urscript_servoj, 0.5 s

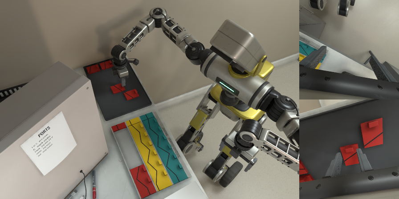R joints 56 102 -67 108 93 -78 27, 302 -501 58, 1 0 -100, 33 94 0, 38. L joints 102 60 -76 130 -70 104 -107, 309 209 197, 0 0 -100, 0 100 0, 110. Torso joints 298. Base. Camera 872 309 1176, -42 -44 -80, -72 69 1
servoj([0.9818, 1.7834, -1.1663, 1.8928, 1.6277, -1.3591, 0.4694]) # right
rq_move(168) # right
servoj([1.7722, 1.0445, -1.3323, 2.2715, -1.2206, 1.8130, -1.8589]) # left
rq_move(0) # left
set_torso([0.298])
set_base([0.000, 0.000, 0.0000])

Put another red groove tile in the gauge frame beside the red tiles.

servoj([0.9438, 1.7639, -1.2160, 1.8812, 1.5993, -1.2772, 0.4755]) # right
set_base([0.000, 0.000, -0.0002])
